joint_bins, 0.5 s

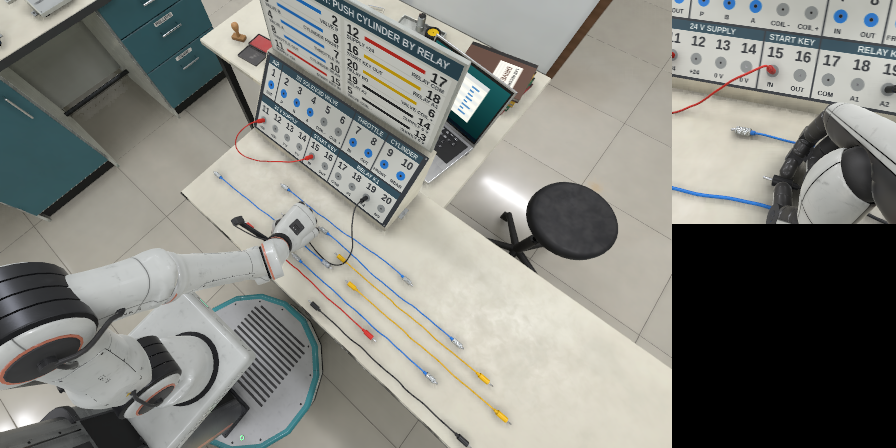R joints 5 13 143 117 30 -115, 528 102 4, 4 48 -87, 99 -12 -2, 0, tips 24 52 154, 26 79 156, 9 64 90, -15 60 80, -31 59 73. Torso joints 474. Base. Camera 382 -278 892, 24 26 -93, 64 -76 -5

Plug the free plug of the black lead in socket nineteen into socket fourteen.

128 120 128 115 123 145 1 128 125 129 127 131 130 128 128 127 128 128 128 128 128 128 128 128 128 128
